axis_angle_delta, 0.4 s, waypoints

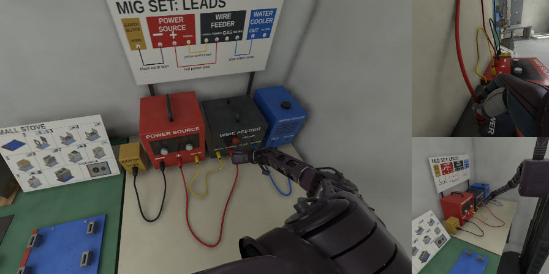R 463 -368 52, 65 -16 -75, 24 97 0, 0, tips 12 31 104, 13 47 106, 5 38 53, -9 36 47, -18 35 43. Base. Head -27 50. Camera 120 -38 757, 57 -29 -77, -45 -89 0

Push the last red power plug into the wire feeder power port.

position: -0.2 -0.2 0.2; rotation: -0.73 -0.53 0.44 0.5; gripper: 3.7; thumb: 0.0 -2.7 0.0; index: -0.1 2.8 -0.2; middle: 0.0 -0.1 0.5; ring: 0.0 -0.2 0.7; little: 0.0 -0.1 0.4
base: 0.0 0.0 0.0
head: 0.1 0.0
